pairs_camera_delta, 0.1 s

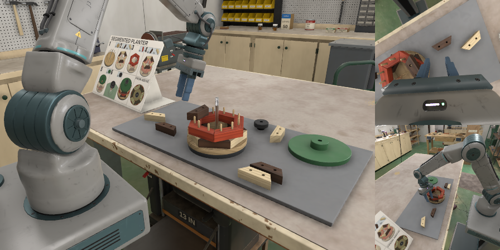R -16 -96 913, -25 93 27, -42 -36 84, 39. Base. Camera 426, -4 -91 -41

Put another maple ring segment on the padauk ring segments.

position x=-50 y=-10 z=+50 rotation rx=+0.1 ry=+20.6 rz=+11.7 grip=+2 | base forward=+0 left=+0 turn_left=+0.0
